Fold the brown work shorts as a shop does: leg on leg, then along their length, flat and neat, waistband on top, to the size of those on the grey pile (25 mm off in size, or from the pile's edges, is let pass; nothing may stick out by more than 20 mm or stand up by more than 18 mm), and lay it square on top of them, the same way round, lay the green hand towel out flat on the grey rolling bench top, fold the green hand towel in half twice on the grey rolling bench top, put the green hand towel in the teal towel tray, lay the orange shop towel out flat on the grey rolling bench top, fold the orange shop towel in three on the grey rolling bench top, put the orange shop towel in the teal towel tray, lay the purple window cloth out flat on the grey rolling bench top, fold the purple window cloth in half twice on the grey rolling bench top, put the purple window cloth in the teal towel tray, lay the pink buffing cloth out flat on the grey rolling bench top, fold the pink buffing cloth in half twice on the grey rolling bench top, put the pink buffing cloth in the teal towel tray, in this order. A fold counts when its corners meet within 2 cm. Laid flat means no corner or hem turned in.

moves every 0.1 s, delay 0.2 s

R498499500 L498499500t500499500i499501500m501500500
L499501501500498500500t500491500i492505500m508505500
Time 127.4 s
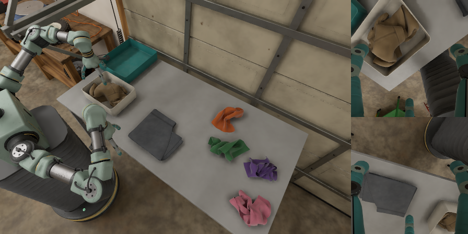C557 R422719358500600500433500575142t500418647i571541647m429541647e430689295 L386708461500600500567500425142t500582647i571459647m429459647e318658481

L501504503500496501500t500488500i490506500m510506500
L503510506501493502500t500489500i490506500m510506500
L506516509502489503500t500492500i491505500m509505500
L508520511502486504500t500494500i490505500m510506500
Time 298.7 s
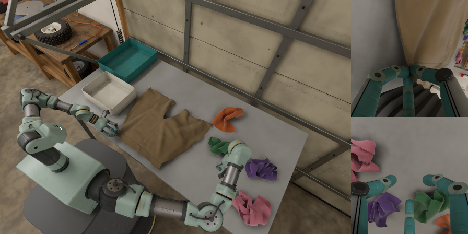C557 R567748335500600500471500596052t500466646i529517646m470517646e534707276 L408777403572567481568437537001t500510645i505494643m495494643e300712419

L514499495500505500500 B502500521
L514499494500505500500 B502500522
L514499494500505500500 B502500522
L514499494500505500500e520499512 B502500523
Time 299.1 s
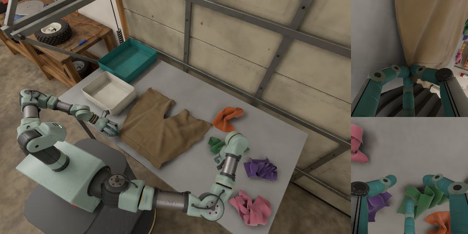C557 R566748346500600500465500594052t500466646i529517646m470517646e536707285 L408777403572566481568437537001t500510645i505494643m495494643e299713418

L515499494501505500500 B503500524
L515499493500505500500 B503500524
L516498493500505500500 B502500524
L516499493500506500500 B502500525
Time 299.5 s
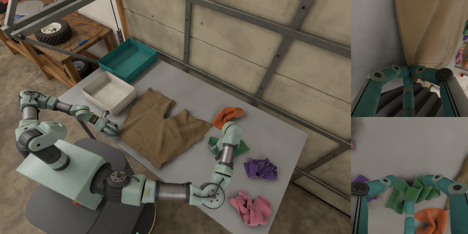C557 R564748359500600500459500591052t500466646i529517646m470517646e537707296 L408777403572567482568437537001t500510645i505494643m495494643e299713417

L516499492500506499500 B503500526
L516499493500506499500 B503500526
L517499493500506500500e522498512 B502501526
L517499493500506500500 B502501526
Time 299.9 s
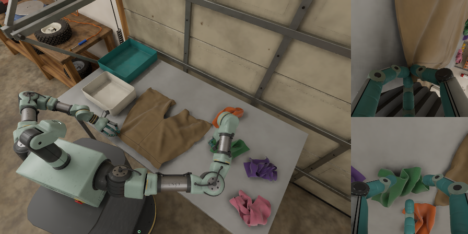C557 R560748372500600500452500588052t500466646i529517646m470517646e538707307 L408777403572566481568437537001t500510645i505494643m495494643e299714415

L516498493501506500500 B503500527
L516499493500506500500 B503500527
L518499493500506500500 B503500527
L518499493500506500500 B503500526
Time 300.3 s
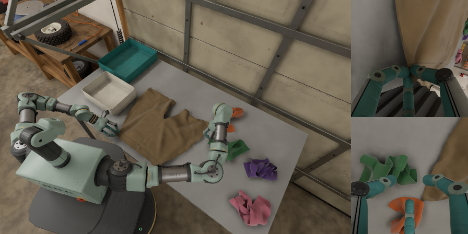C557 R555748386500600500446500584052t500466646i529517646m470517646e538707320 L407777403572567482568437537001t500510645i505494643m495494643e299713413

L516499492500506500500 B503500526
L516499492500505500500 B502500526
L516499492500505500500 B502500526
L517498492500505500500e521499510 B503500526
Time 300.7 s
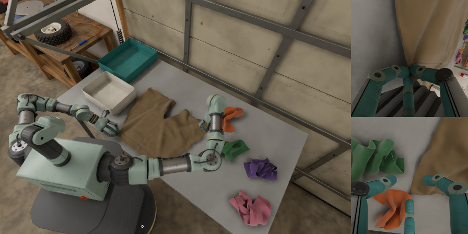C557 R549749399500600500440500580052t500466646i529517646m470517646e538707332 L407777403572567481568437537001t500510645i505494643m495494643e299714411

L517498493500506500500 B503500525
L516499494501506499500 B502500525
L515500493500506500500 B502500524
L515499493500505500500 B503500524
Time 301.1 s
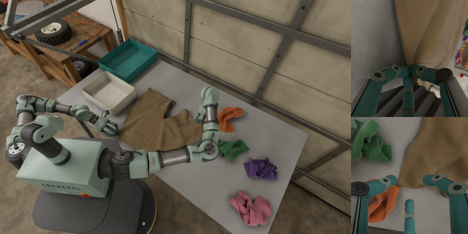C557 R543749411500600500434500575052t500466646i529517646m470517646e536707343 L408777403572567481568437537001t500510645i505494643m495494643e299714408

L515498493500505500500 B503500523
L515498494500505499500 B502500523
L514499494500505500500 B502500522
L513499493500505500500 B502500521
